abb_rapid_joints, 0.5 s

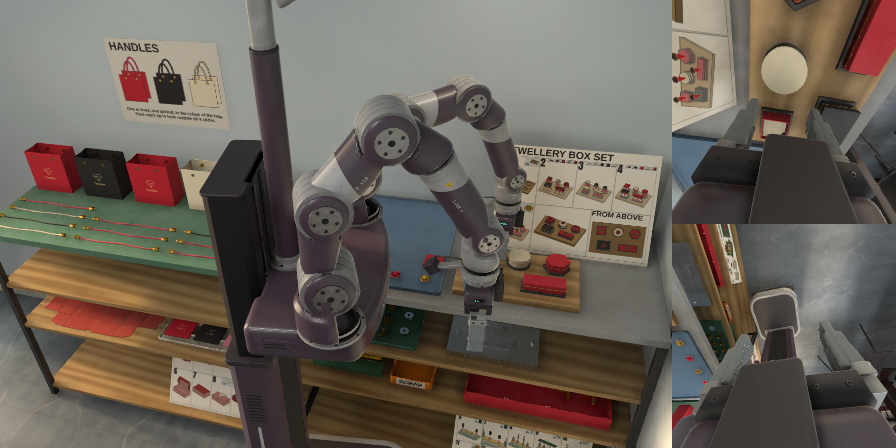R joints -15 0 29 120 0 31 15, 329 -118 251, 0 0 -100, 0 -100 0, 94. L joints 28 46 26 85 0 23 -37, 430 382 77, 0 0 -100, -16 -99 0, 68. Torso joints 785. Base. Camera 245 -1033 1122, -15 81 -57, 99 15 -6
T_ROB_R: MoveAbsJ [-14.8,0.5,28.6,120.1,0.0,31.0,14.8], vmax, fine, tool0;
T_ROB_R: g_MoveTo 94.0;
T_ROB_L: MoveAbsJ [27.6,45.9,26.0,84.8,0.3,23.0,-37.1], vmax, fine, tool0;
T_ROB_L: g_MoveTo 67.7;
Set_torso [785.4];
Set_base [0.0,0.0,0.0];

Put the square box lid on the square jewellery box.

T_ROB_R: MoveAbsJ [-14.7,0.5,28.6,120.0,-0.1,30.9,14.8], vmax, fine, tool0;
T_ROB_L: MoveAbsJ [35.9,33.7,35.3,102.2,0.1,8.7,-46.5], vmax, fine, tool0;
